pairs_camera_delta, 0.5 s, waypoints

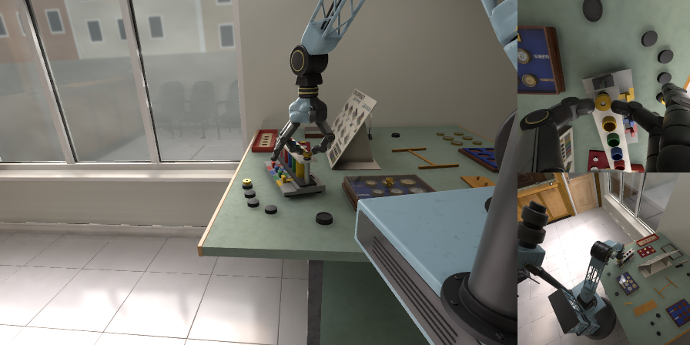R 154 -62 925, 5 92 38, -100 2 8, 24, tips 0 -26 158, 30 104 172, 0 21 160, -30 98 175. Base. Camera 441, -5 -93 -38

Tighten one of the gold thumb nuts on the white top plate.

position x=+0 y=+2 z=+1 rotation rx=-2.7 ry=-50.0 rz=-20.4 grip=+6 thumb thumb_x=+0 thumb_y=-1 thumb_z=+0 index index_x=+0 index_y=+16 index_z=-11 middle middle_x=+0 middle_y=+4 middle_z=+0 ring ring_x=+0 ring_y=+22 ring_z=-14 | base forward=+0 left=+0 turn_left=+0.0
